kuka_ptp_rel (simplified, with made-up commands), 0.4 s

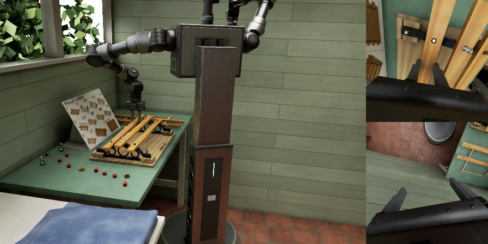R joints -21 146 38 117 -63 45 158, 429 -317 563, 0 0 -100, 0 100 0, 110. L joints 66 60 -118 129 -56 -38 -57, 261 359 95, -1 0 -100, -45 -89 0, 31. Torso joints 935. Base. Camera -1520 568 642, 92 -27 -30, -27 -96 3

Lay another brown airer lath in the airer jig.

R: PTP_REL {A1 0.05, A2 -0.05, A3 -0.01, A4 0.06, A5 -0.01, A6 -0.01, A7 0.01}
L: PTP_REL {A1 -1.52, A2 -0.31, A3 0.12, A4 -1.40, A5 1.76, A6 -0.71, A7 -1.28}
L: GRIP(0.6)
